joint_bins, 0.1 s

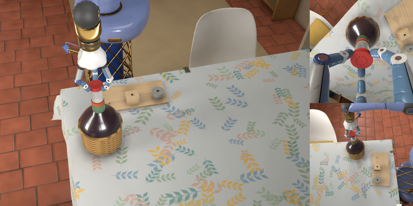R joints 3 45 -1 61 1 71 -124, 653 -33 296, 4 1 -100, -51 86 -1, 40, tips 0 -27 146, 24 14 145, -25 14 146. Torso joints 587. Camera 1500 37 1084, -69 10 -72, 11 99 3

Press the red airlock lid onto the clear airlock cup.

128 128 128 128 128 127 128 44 128 128 128 128 128 128 128 128 128 128
